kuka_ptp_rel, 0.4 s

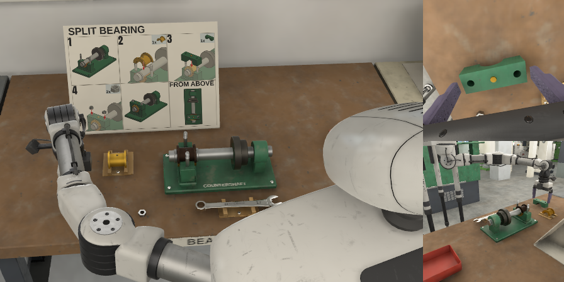R joints -55 91 95 60 -94 -86 -78, 835 284 927, 0 0 -100, 96 -29 0, 110. Torso joints 690. Camera -80 343 1908, 67 -30 -68, -39 -92 3

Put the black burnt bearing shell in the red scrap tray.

PTP_REL {A1 -0.30, A2 2.42, A3 -1.99, A4 3.93, A5 -1.02, A6 -2.52, A7 5.10}
GRIP(103.7)
SET_torso({t1 -1.9})
